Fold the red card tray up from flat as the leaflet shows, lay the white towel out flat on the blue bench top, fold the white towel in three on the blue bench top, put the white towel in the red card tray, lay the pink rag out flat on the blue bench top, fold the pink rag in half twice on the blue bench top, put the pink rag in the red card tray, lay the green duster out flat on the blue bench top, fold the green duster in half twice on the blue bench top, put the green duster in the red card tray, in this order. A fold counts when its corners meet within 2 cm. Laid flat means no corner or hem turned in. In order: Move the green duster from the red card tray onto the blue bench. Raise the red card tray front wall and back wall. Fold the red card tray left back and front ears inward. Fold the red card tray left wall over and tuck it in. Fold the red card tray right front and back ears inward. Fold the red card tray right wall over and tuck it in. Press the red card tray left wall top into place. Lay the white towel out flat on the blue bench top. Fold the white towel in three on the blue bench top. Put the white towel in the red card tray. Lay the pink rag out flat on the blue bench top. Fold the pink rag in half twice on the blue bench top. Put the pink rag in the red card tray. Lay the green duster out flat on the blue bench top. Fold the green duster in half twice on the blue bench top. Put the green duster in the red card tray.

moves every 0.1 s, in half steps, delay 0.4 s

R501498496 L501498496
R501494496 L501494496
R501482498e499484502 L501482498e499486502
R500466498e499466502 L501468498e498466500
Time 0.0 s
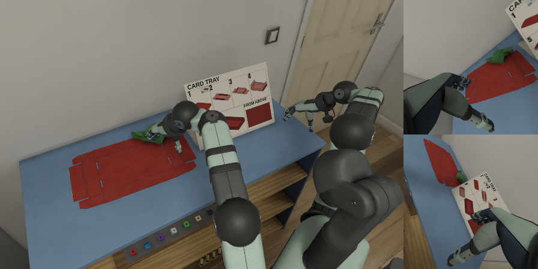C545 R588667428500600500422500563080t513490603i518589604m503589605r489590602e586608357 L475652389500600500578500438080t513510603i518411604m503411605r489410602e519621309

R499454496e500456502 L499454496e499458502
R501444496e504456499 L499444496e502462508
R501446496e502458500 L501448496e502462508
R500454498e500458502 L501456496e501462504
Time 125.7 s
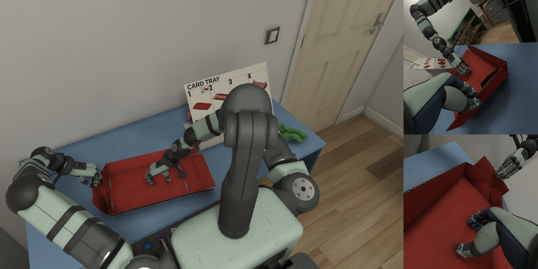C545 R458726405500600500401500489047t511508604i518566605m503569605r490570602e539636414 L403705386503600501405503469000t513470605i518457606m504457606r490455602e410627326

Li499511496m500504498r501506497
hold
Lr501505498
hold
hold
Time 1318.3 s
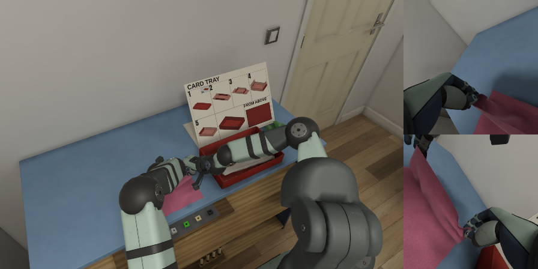C545 R489714405487598513430481569000t513539601i518547604m504550604r489546602e570629377 L442711377495599514599503510000t514460603i518456605m504456604r489461602e471623322

R515518476505500505500 L512518472506496500500
R515518478505500503500 L512518474504496501500
R513516478503500503500 L513516476504494501500
R511514479503500503500 L511516477504494501500
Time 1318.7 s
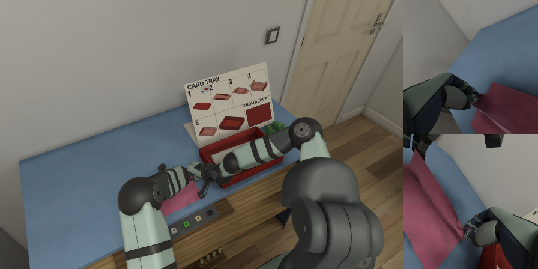C545 R492717400483597517430476568000t513539601i518547604m504550604r489546602e572630378 L445715372494598518599503514000t514460603i518456605m504456604r489461602e470623322

R511514479503500503500 L511518479504496501500
R508512483 L510514483504498501500
R506510490502500501500e506516507 L507510488
R506506490 L505508488502500500500
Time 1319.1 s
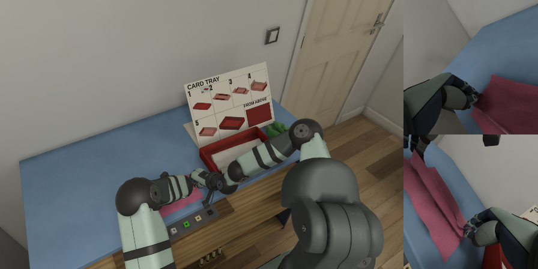C545 R495721396480596519431472567000t513539601i518547604m504550604r489546602e573633379 L448719368493597522598503518000t514460603i518456605m504456604r489461602e469624322

R506506490502500501500 L505508488502500500500
R504504493
hold
hold
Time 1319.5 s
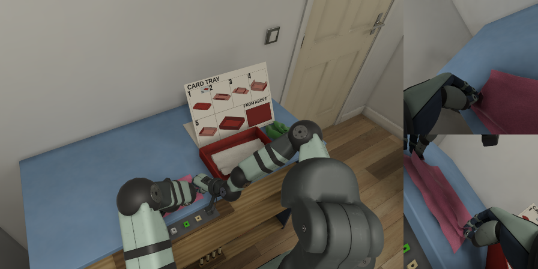C545 R497723393478595521432470567000t513539601i518547604m504550604r489546602e574635380 L450722365492597524598504519000t514460603i518456605m504456604r489461602e469626323

hold
R492482510497500497500 L495480505498500500500
R487464522492500494500 L491460515494502500500
R485456522492500492500 L489454521491502498500
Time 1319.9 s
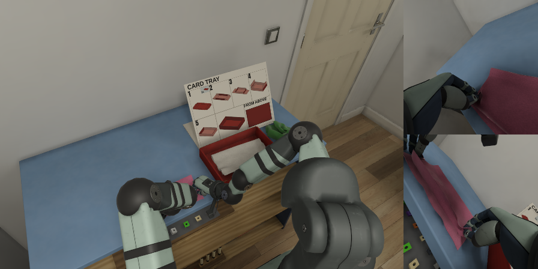C545 R497724392478595522432469566000t513539601i518547604m504550604r489546602e574636380 L450723364492597525598503519000t514460603i518456605m504456604r489461602e469626323

R486456520492500492500 L487458524491502498500
R484456525494500491500 L482458527491506498500
R481458530494500491500 L479456532491508498500
R478460528492500492500 L478454534492508500500
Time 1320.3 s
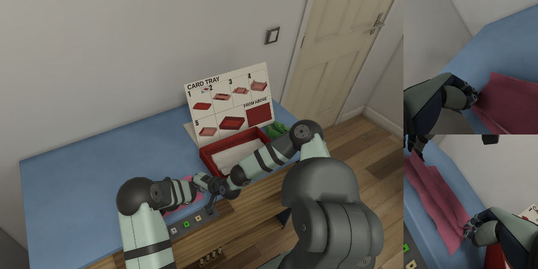C545 R496720396481596518431473567000t513539601i518547604m504550604r489546602e574631378 L449718366493597522598504518000t514461603i518456605m504456604r489461602e470622321

R478462526492500492500 L479456532492510500500
R478466528494502493500 L478464534494514500500
R477474531497504497500 L476474537496516499500
R477480533497504497500 L476478535496518501500
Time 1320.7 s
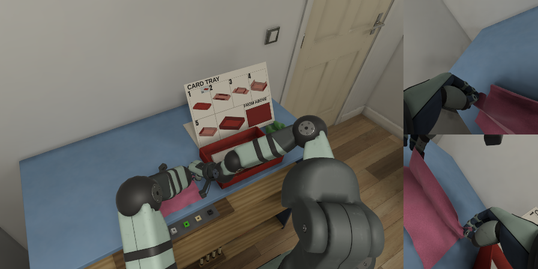C545 R492711402487598513430482569000t513539601i518547604m504550604r489546602e572626376 L445709373495599515599503514000t514460603i518456605m504456604r489461602e472620320

R479484532497504497500 L478482534496518501500
R481492532498504499500 L480492534496518501500
R483502531498504499500 L480502534498518500500
R482506535497504497500 L480506534498518500500
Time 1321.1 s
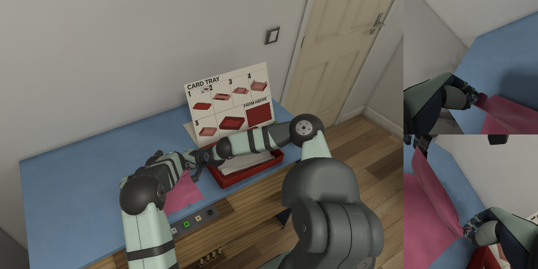C545 R487704408491599509430488571000t513539601i518547604m504550604r489546602e568624374 L440702381496599511600503503000t514460603i518456605m504456604r489461602e473620321

R480508536499504496500 L482510533498518500500
R483514531500504498500 L485516531500514500500
R487520522 L489520521502510500500
R500516502502498501500 L500514500502500500500
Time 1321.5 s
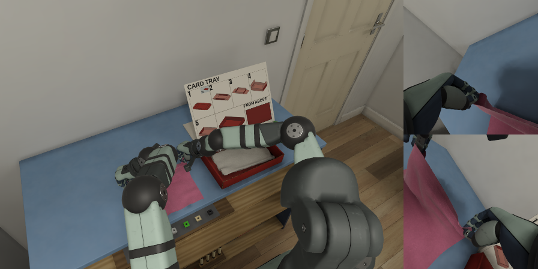C545 R483704416493600506432491573000t513539601i518547604m504550604r489546602e562627374 L435701389497600508599504489000t513460603i518456605m504456604r489461602e473624323

R512506483 L510504481502492500500
R518500473502498501500 L515500471502488501500
R515498471503498503500e520498507 L515500469502488501500
R514498472503496503500 L515502469502488500500
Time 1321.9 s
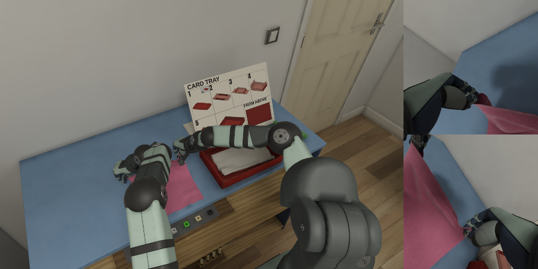C545 R479708422495600505433493574000t513539601i518547604m504550604r489546602e557631374 L432705396498600508598503480000t513460603i518456605m504456604r489461602e472629325

R512502474502496501500 L514504472502488500500
R513506476502496501500 L514506472502488500500
R514508474503498503500 L512508474502488500500
R516508473503498503500 L512510474502488500500
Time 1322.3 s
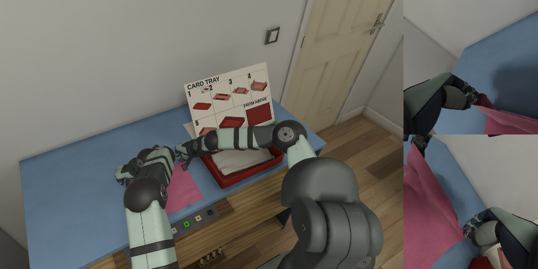C545 R482708417493599507432490573000t513539601i518547604m504550604r489546602e563629375 L435705390497600509599504488000t513460603i518456605m504456604r489461602e472626324

R516508475503496503500 L514510474502488500500
R515508476503496503500 L514508474502488500500
R513508476 L513508476502488500500
R508506483502498501500 L508506483502492500500
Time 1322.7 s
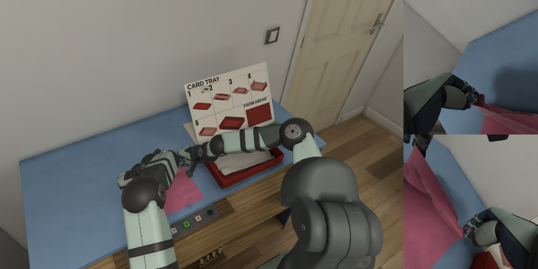C545 R485710412491599509431487571000t513539601i518547604m504550604r489546602e566628376 L438707385497599510600504498000t514460603i518456605m504456604r489461602e472624323

hold
hold
hold
hold
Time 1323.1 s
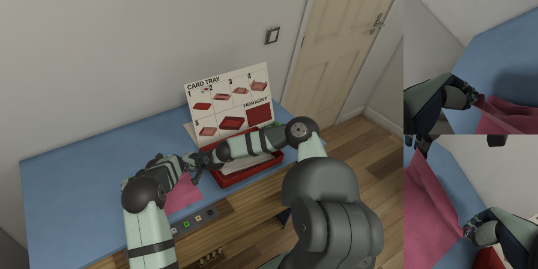C545 R488711407489599511429484569000t513539601i518547604m504550604r489546602e569628376 L441709380496599512600503506000t514460603i518456605m504456604r489461602e472624323

R506500490 L502502491502498501500
R509500485502500501500 L505506486502496501500
R511500485503500503500 L508506483502496500500e490506500
R510502483503500505500 L508506483504496499500
R508502483 L506508484504496501500
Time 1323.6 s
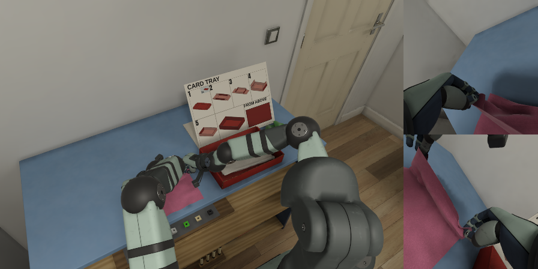C545 R488712407488599511429484569000t513539601i518547604m504550604r489546602e569628376 L441710380496599512600503507000t514460603i518456605m504456604r489461602e472624323

R508502483503500503500 L506508484502496501500
R512508481505500503500 L508512482504494501500
R513516478505500505500 L509516479506494500500
R513520478505500505500e507522511 L510520481506496500500
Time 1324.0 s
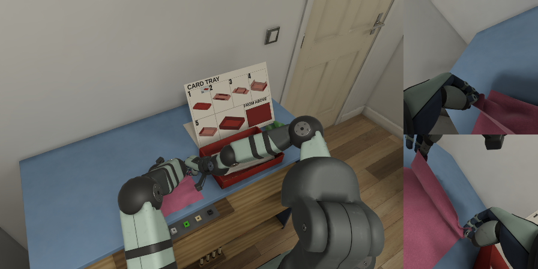C545 R490712404485598513430480568000t513539601i518547604m504550604r489546602e571628377 L443712377495599514599503510000t514460603i518456605m504456604r489461602e470624322

R511520479505500505500 L510518483506496500500
R506512484 L505510488
L501502496
hold
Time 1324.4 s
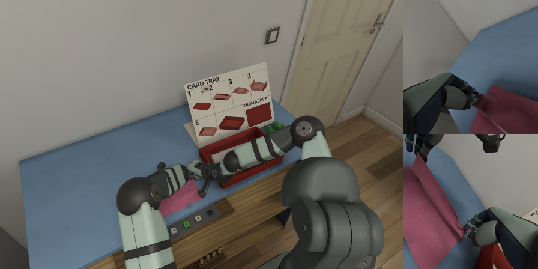C545 R492715400483597517430476568000t513539601i518547604m504550604r489546602e573629378 L444715374494598518599504514000t514460603i518456605m504456604r489461602e469624322

R501498498
R501500498 L501500496502500500500
R504506493502502501500 L504508491502498501500
R507514488505504503500 L507514486504496501500
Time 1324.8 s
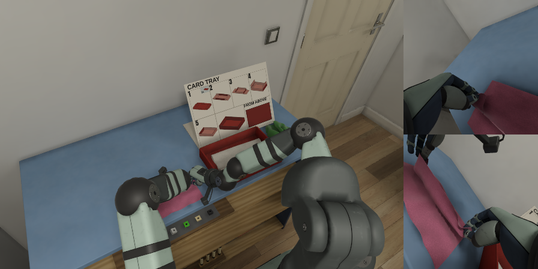C545 R493717398481596518431474567000t513539601i518547604m504550604r489546602e574631378 L445717373493598520599503516000t514460603i518456605m504456604r489461602e469625322

R509518485505506505500 L507518486504496501500
R508518483505504505500 L503518489504496501500
R507516486503504505500 L504516491
R505512488503504503500 L504512491502500501500
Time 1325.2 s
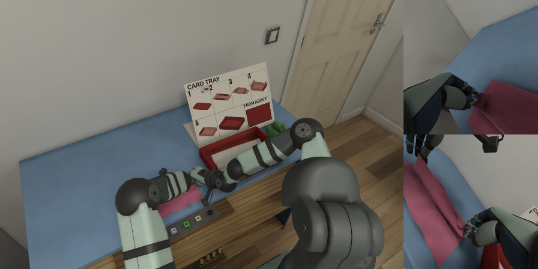C545 R494719397480596520432472568000t513539601i518547604m504550604r489546602e573632379 L446719371493597521598504517000t514460603i518456605m504456604r489461602e469626323

R505510488503504503500 L502512491504500501500
R506510490503504503500 L502510491
R502506493502504501500 L502506493
R501502496
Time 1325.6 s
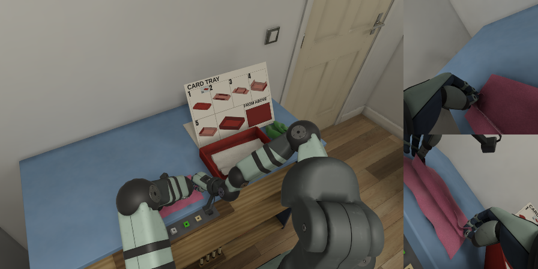C545 R496723395478595524435468569000t513539601i518547604m504550604r489546602e572635380 L447722370492597524598504519000t514460603i518456605m504456604r489461602e469628324

hold
L500498498
hold
hold
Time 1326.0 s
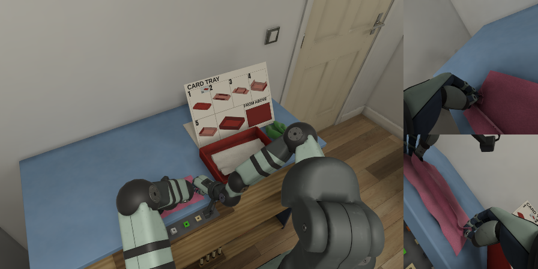C545 R496724394477594526438466570000t513539601i518547604m504550604r489546602e570637380 L447724369492596525598504519000t514460603i518456605m504456604r489461602e468629324

hold
L498498499
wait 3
R505498495498500499500t501506498i499494498
R508498492495500495500t501499501i499498500m500500501r500503500
R508496490492500492500t500489503i500505501m500504501r500508500
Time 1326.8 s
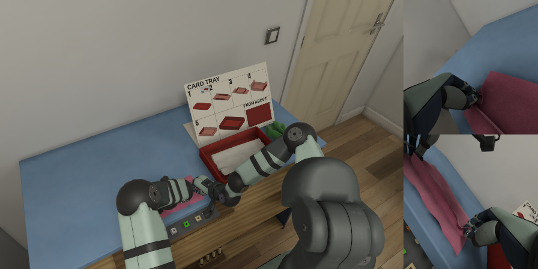C545 R496724394477594525438466570000t513539601i518547604m504550604r489546602e570637380 L447724369492597525598504519000t514460603i518456605m504456604r489461602e468628324

R507496488491500490500t500489503i500504501m500502501r500506500
R507496488491500490500t500485502i500508501m500505501r500507500
R505496488490500492500t500494501i500502500m500500501r500501500
R505494488490500492500t500495500i500504500m500503500r500503500
R506492490494500493500t500495500i500506500m500505500r500506500
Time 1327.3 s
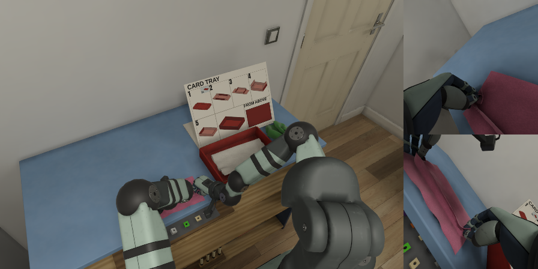C545 R498724392481596521436472572003t513534603i518549605m504551605r489550602e571635379 L447724369492597525598504519000t514460603i518456605m504456604r489461602e468628324

R504494493497500497500t500491500i500509500m500509500r500509500
hold
Rt500495500
hold
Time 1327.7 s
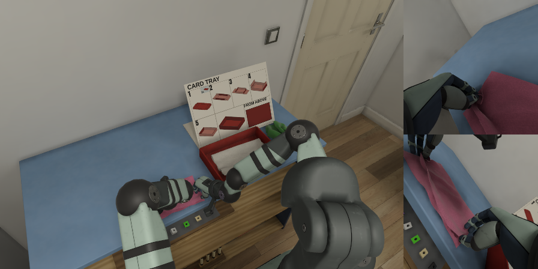C545 R500723390487598514435481573017t513524604i518554605m504554605r489554602e571632378 L447724369492597525598504519000t514460603i518456605m504456604r489461602e468628324

hold
hold
hold
R499486496 L498498499t501488494i499511495r500499500
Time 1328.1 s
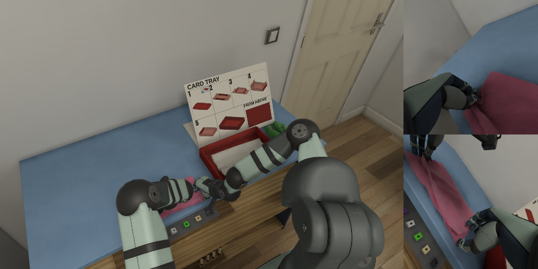C545 R500723389488598513435482573033t513516604i518562605m504562606r489563602e571632378 L447724369492597525598504519000t514460603i518456605m504456604r489461602e468628324

R497476497t500501500i500499500m500499499r500499500 L493496498t500495498i499506498m499500500r500497500
R499470496 L491496496t499507501i500497500m499495501r500494499
R501470498500498500500m500499500 L490498494t499507502m500498501r500493500
R501474506502490500500t500501500 L492498494t499511502i499494500m500494501r500493500
R503480514504482499500i500499500r500499500e545504507 L493496496t500507501i499497499m500499500
R504480517504478501500 L493496498t500506500i500495500m500496500r500495500
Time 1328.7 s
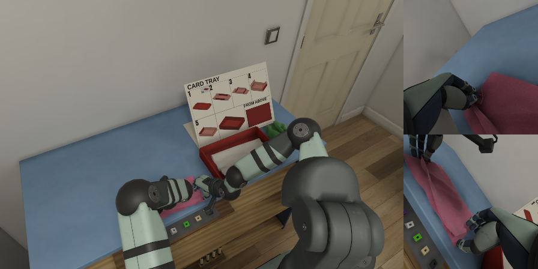C545 R500720389488598513435482573032t513517604i518562605m504562605r489562602e571629377 L446724369492597525598504519000t514461603i518456606m503456604r489459602e467628324

R502480518504476501500t500501500m500499500 L495498497t500506500i500494500m500494500r500493500
R501480518504476499500 Lt500508500i500491500m500491500r500491500
R498482515504476499500t500501500i500499500m500499500r500499500 Lt500507500i500492500m500492500r500491500
R500482515504476501500t500504500i500498500m500498500 Li500495500
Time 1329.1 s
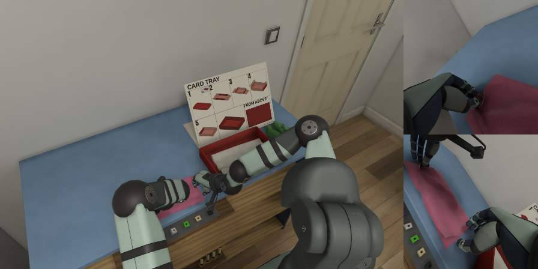C545 R500715391487598514428481567031t513517604i518561605m504561605r489561602e580628378 L444723368492596525598504519007t513471605i517451605m503451605r489452602e466628323

R501484514504478501500t500501500i500499500m500499500
R502488508
R500494500502496500500i500501500
hold
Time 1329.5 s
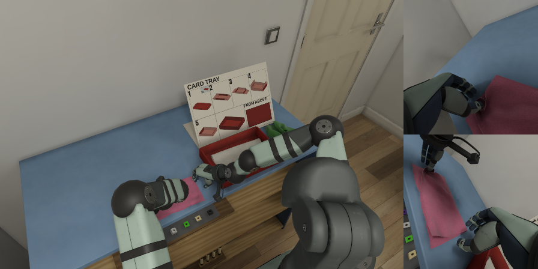C545 R500711396485598514417479552029t513518605i518560605m504560605r489561602e588628378 L444723368492596525598504519023t512479605i518442605m503442605r489442602e466628323

R499500496500500500500
L499498496
L500496492
L500494490
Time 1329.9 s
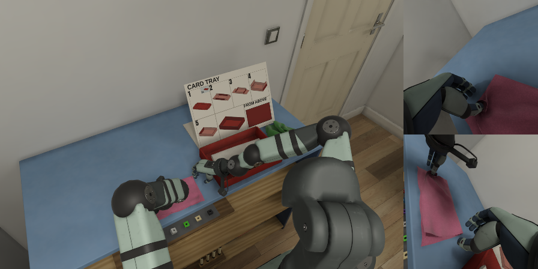C545 R500709397483597515413478544027t513519605i518559605m504559605r489560602e590628378 L444723368492597525598504519026t513480605i518441605m503441605r489440602e466628323

L499492488
L499492486
L498492482
L499492480
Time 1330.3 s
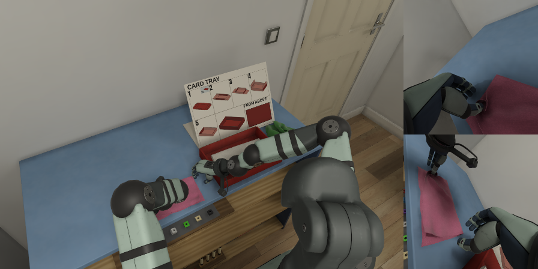C545 R500709397483598515413478544028t513519605i518560605m504559605r489560602e590629378 L444723368492597525598504519026t513480605i518441605m503441605r489440602e465627322

L499492478
L497492478
L495492479
L497490478
